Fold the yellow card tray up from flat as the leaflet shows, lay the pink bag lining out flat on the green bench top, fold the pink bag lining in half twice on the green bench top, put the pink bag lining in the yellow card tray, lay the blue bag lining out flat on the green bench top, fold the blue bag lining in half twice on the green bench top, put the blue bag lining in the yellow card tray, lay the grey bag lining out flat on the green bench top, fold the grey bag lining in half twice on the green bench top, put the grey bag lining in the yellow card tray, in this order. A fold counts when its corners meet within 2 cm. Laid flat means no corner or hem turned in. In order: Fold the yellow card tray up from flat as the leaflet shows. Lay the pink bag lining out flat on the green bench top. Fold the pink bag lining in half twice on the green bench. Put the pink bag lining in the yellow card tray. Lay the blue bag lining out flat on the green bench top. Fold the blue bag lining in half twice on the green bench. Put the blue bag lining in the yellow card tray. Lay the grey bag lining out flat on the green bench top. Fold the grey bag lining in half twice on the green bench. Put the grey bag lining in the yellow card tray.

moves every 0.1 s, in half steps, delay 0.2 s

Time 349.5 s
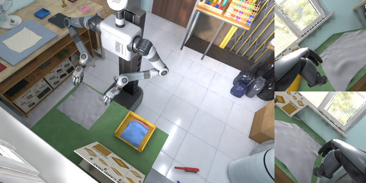C558 R398804453485593467461464415059t517509624i527585625m506585625r487540567e377742568 L460804413476593473561536571056t517489624i527417625m506417625r487459567e570773475

R500540496498500501500e508522489 L491540500
R511524514 L509526514t500502500
R516518528 L519516524
R518516531t502494499 L518514529t501506500
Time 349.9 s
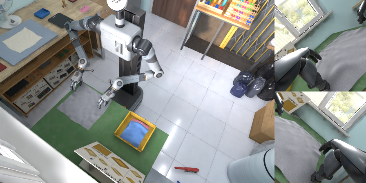C558 R397810451484593466461463416073t516504624i528594625m506594625r487540567e378746565 L456810413476593471561538570074t516496624i528406625m506406625r487459567e565776475

R518510531t502489499 L518508529t501511499
R513490523496500502500t502485499 L515488522497500504500t501514499e520488519
R511472517491500504500t501484498 L511472514495500507500t501515498
R518472529484500508500t500490498 L522472527486500513500t500508499
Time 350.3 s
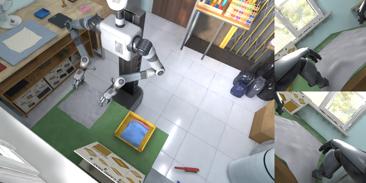C558 R401809456484593466461462416075t517502624i528594625m506594625r487540567e379744569 L459810418475593471561538570076t517498624i528406625m506406625r487459567e569774480

R532486551478500511500t499500500e520486541 L537486549479498517500t500499500
R537502562475500512500t499504501e524492540 L540496559477498518500t500496501e516452628
R529516550476500510500 L531516550483500515500e513458585
R521528534481500507500 L523536538486502511500
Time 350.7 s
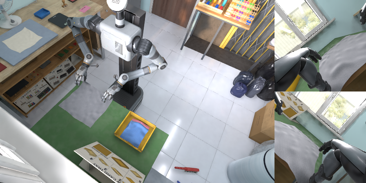C558 R406806465478585453464448423083t517495623i528594625m506594625r487540567e382742577 L465805426466585459555553565082t517504623i528406625m506405625r487459567e574766500

R518534527484500508500t500502500 L518542529487502511500
R514542520480500510500 L515544517486502516500e542492417
R504558507473500513500 L506558504477502522500e517514403
R489558487474500510500 L492558484478502519500
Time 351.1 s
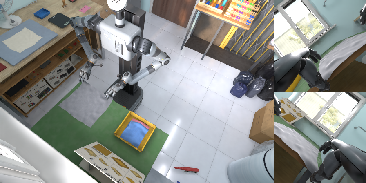C558 R410812471472576441468435431079t517499624i528594625m506594625r487540567e387746579 L469813433458577451550564558079t517501624i528406625m506405625r487459567e581762494

R473536462 L474534461488502512500
R472506456496500502500 L472504456
R485476474 L484476477
R496468495 L497468495
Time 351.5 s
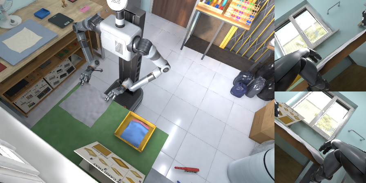C558 R406820465468567433471426440079t517499624i528594625m506594625r487540567e389755574 L465820426451566444544575550079t517501624i528406625m506405625r487459567e577768481

R500480504 L503480501
L501494502
R499500498 Lt499498500
hold
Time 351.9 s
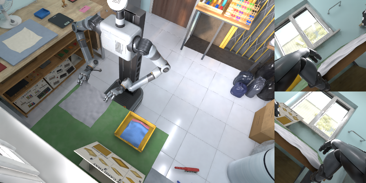C558 R405815464468567433472425440079t517499624i528594625m506594625r487540567e388753575 L464816426451567444544574550081t517503624i528406625m506405625r487459567e578767482

hold
R503498505i500495500m500495500 L504498505t500501500i500504500m500505500
R505498511i499489500m500489500 L508498507i499509500m500511500
R506500513i499488500m500488500 L510498511i499510500m500512500
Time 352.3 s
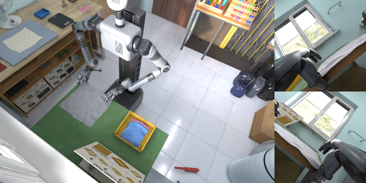C558 R405815464468567433472425440078t517499623i528593625m506593625r487540567e388753575 L465816426451567444544575550080t517503624i528406625m506406625r487459567e578767482

R504500513i499488500m500488500 L510498511i499510500m500512500
R504498513i499488500m500488500 L510498511i499510500m500512500
R506498513i499488500m500488500 L510500511i499511500m500512500
R506498513i499488500m500488500 L510500511i499512500m500512500
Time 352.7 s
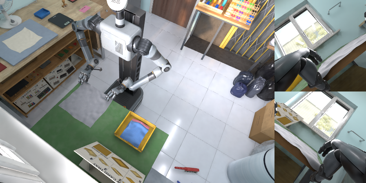C558 R406815467468567433472426440063t517499623i526578625m506578625r487540567e388751576 L467815428451567444544574550067t517504624i527419625m506421625r487459567e580765483

R506498513i499488500m500488500 L509498509i499513500m500512500
Rt500501500i499491500m500491500 Li499514500m500512500
Rt500508500i500499499m500499499r500500499 L503500501t500496500i500502499m500501499
R498500501t500503500i500498500m500498500r500501500 Lt500488501i500503498m500502498r500500498
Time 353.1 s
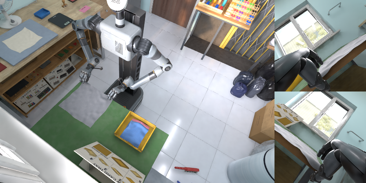C558 R408815470468567433472425440048t517499624i525564625m506564625r487540567e388750577 L468815430451567444544574550052t517504624i525434625m506436625r487459567e582764484

Rt500507500i500496500m500496500 Lt500496500i500504500m500503500r500501500
Rt500509500i500496500m500496500 Lt500494500i500504501m500504501
Rt500514500i500497500m500496500 Lt500492499m500503501r500500501
Rt500515500i500499500r500499500 Lt500490500i500502500
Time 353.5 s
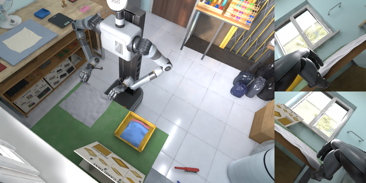C558 R407815470468567433472425440037t517507624i525561625m506561625r487541567e388750577 L469815430451567444544574550041t517497624i525438625m506439625r487460566e582764483

Rt500515500m500499500 Lt500488500
Rt500514500 Lt500486500
Rt500513500 Lt500485500
Rt500505499i500496499m500496499 Lt500485500
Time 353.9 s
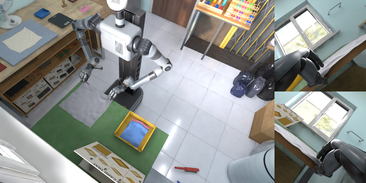C558 R407815470468567433472425440019t517524624i525560625m506559625r487540567e388750577 L469815430451567444544574550027t517483624i525440625m506440625r487460567e582764483

Rt501510497i499491498m500491498r500500498 Lt500491500i500502500m500501500
Rt502517494i499486496m500487496r500500497 Lt501493498i499507498m500506498r500500498
Rt502518494i499486496m500490496 Lt500499500i499506500m500505500r500501500
Rt502517494r500500497 Li499506500m500505500r500500501
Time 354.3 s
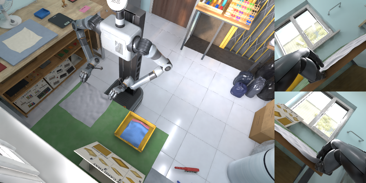C558 R407815470468567433472425440009t517530623i525559625m506551623r487540565e388750577 L469815430451567444544574550012t517470624i524442625m506442624r487460566e582764484

Rt502516495i499484495m500497499r500500497 Lm500503501r500500501
Rt501507498i499494498m500499500 Li499506499m500505500
Rt500502500i500496499m500501502r500500497 Lm500505500
Rt500498501i500498500m500502502r500501498 Lm500505500
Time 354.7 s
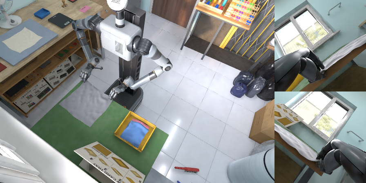C558 R408815470468567433472425440000t517538621i524551624m506546621r487540562e388750578 L469815430451567444544574550006t517471624i524449625m506447625r487460567e582763484

Rt500499501i500497500 Lt500491498i500502499m500502499
Rt500500501m500500501r500502499 Lt501489497i500502499m500502498r500500498
Rt500503500i500496499 Lr500500497
Rt501504499i500495499m500498500r500501498 Lt501491498
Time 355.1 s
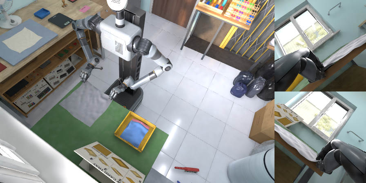C558 R407815470468567433472425440000t517536622i524551624m506548623r487541560e388750577 L469815430451567444544574550000t517468624i524452624m506451624r487460566e582763484

Rt501505499r500501498 Lr500500497
Rm500498499
Rt501506499i500494498m500498499 Lr500499498
R499500498502500499500t501508498i499493498m500497499r500500499
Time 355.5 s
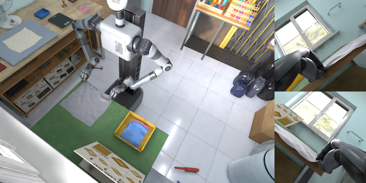C558 R407814470468567433472425440000t517536623i524550625m506546623r486543557e388750577 L469815430451567444544574550000t517467624i524452624m506451624r487460563e582763484

R494484492509500496500 L493482490506500495500
R488460479517500489500t501506498 L486458480515500486500e490500556
R484452472517500489500t500505499i500496499m500500501 L482452473516500488500r500500501e476506574
R486466476514498491500t501505498i500496498r500500502 L482464473514500491500i500502500e464512568
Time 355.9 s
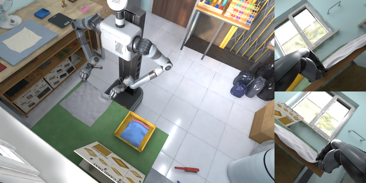C558 R406811468471572437469431435000t517536623i524549624m506544622r486543557e386747578 L468811429454572448547569555000t517468624i524453624m506452623r487459562e581763489

R488476479510498493500t501506498i500495498m500499500r500500501 L485476478512500492500t501492498m500501500
R488476479510500493500t501508498i500495498m500498499 L489476481511500495500t501491498i500505499r500500499
R488476479509500491500r500500499 L491470478510498497500t501490497i500505498m500502499r500500498e444516554
R483476479511500490500 L487470473509498496500t501489497i499507498m500503499e480520490
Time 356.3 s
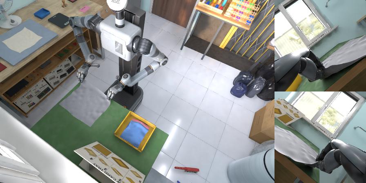C558 R404805464476579444465439429000t516535623i523547624m506544623r486543558e383742578 L464805424458579456551561561000t517465623i524451625m506452623r487459562e570766505

R476466465516500488500 L475466463518500491500t502487496i499507497m500504498r500500498e522528394
R472454451521500483500t501509497i500495498 L471460454526502485500t502485495m500505498
R468450442524500481500t502512497i499494498m500498499e459464458 L468460449531502482500t502485495i499509497
R464456444528500480500t502514496i499493497m500497498e456460446 L465460446531500482500t502484495r500499499
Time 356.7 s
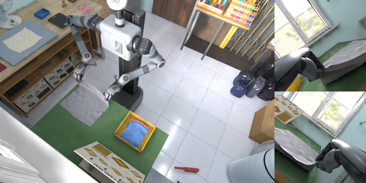C558 R399798457484587453460451423000t516536623i524548624m506544623r486543557e379738574 L460797416463586466554550567000t516465623i524451624m506453623r487459560e571771488

R459462444527502478500t502515495i499492497m500496498e457460443 L460460446531500482500t502483494i499510496m500506497r500499499
R460468446527502478500t502516494i499489496m500495497 L460466446531498482500t502481494i499510496m500506497r500499498
R462472445529504477500t502517493i499488495 L463472442531498482500t502480493m500507496
R464478444529504477500 L465476441532498484500t503479493i499511496
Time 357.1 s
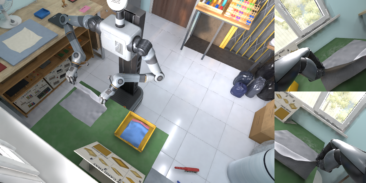C558 R391790445498596471454474415000t517538623i524549624m506542622r486543557e370730562 L452790405474596487559526576000t516465624i524452624m506453623r487458559e561776458

R463480442527504478500 L465478441532496484500t503479492m500508496r500500499
R462480445527504478500 L464480444531496485500
R475486463519502484500 L474484461522498489500
R491494486
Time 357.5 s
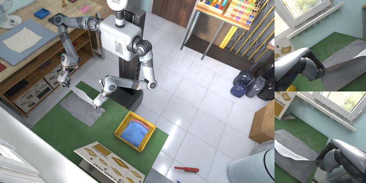C558 R383785433514599491450499413000t517539623i524548624m506541622r486543557e364725547 L445786394486599509559501581000t517464623i524451625m506453624r486458557e544774439

Rt502515494 Lt502481493i499511495m500507496r500499499
Rt501510497i499493497m500500499 Lt501487496i499508497m500504498
Rt501506498i500494498m500502501 Lt501491497i499507497m500503498
hold
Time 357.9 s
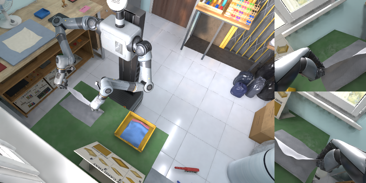C558 R383784432517598494450504413000t517538623i524548624m506542622r486543557e364725544 L444785392488598513559497581000t517464623i524450625m506453624r486457556e541773436

R499502498 L498502496t501490497
L499502498
R500500500 Lm500503499
hold
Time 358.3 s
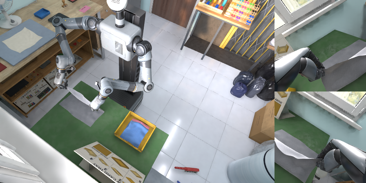C558 R382785432517598494450504413000t517538623i524549624m506543622r486543557e364725544 L444785391488598513559497581000t516465624i524452624m506454624r486457556e541773436

hold
hold
L500500500
R500502500 L499502498
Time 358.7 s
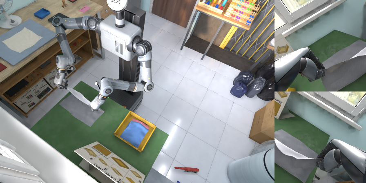C558 R382785431517598494450504413000t517538623i524549624m506543622r486543557e364725544 L444785391488598513559497581000t516466624i524452624m506454624r486457556e541773436

R489524487509500496500 L492524484508500494500
R477552471521500488500 L482552464520500486500
R468570458526500485500t501508498 L473570449524500481500t501488497
R465574455524500486500t501510497i499492497m500499499e507524423 L471574445523500482500t502486496i499506498m500504498
R468572458521500488500t501512496m500498499e512524423 L473572449520500486500t502484495i499507497m500505497
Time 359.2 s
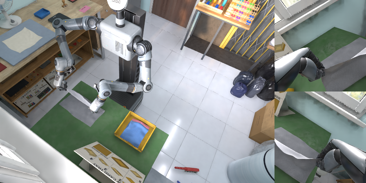C558 R380792428522597504451515414000t517538623i524549624m506543622r486543557e364729535 L441792387494597522558485580000t516466624i524452624m506454624r486457556e534771432

R472566460517500489500t502513495i499490496m500497498e518526427 L476566456515500490500t502482494i499509497m500506497
R476556469511500495500t502515494i499489495m500496498 L481556465510500493500t502480493i499510496m500507496
R481544476t502517494i499488495m500495498 L485544474t503479492i499512495m500508495
R489526487500502500500 L493526486
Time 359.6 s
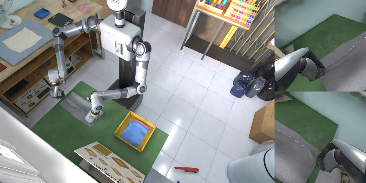C558 R373807419531593519453532418000t517539623i524549625m506543622r486543557e368734519 L436808377505593536556468576000t516465624i524451624m506454624r486457556e522767426

Rt502514494i499489495m500497498 L498510496
R498498501t501512495m500498498 Lt502483495i499509497m500506497
Rt501507498i499492497m500501500r500501499 Lt501489497i500506498m500503499
Rt500505499i499493498
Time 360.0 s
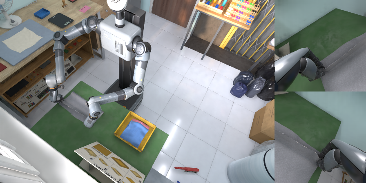C558 R371812417532593519453533418000t517540622i524550625m506542622r486543557e369736517 L435812375505593536556467576000t516464624i524452624m506454624r486457556e521767426

hold
hold
R503498501 L501498502
hold
